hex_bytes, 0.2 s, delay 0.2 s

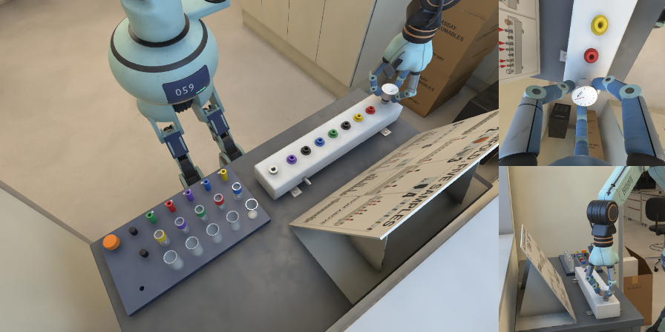R 319 515 547, 0 100 0, -30 0 95, 34, tips 0 -21 146, 24 12 146, -23 13 146. Base. Camera 592, -5 83 55, 100 5 0

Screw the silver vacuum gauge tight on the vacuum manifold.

8108028027FD7FFD37DE4800800800800800800800800800800800800
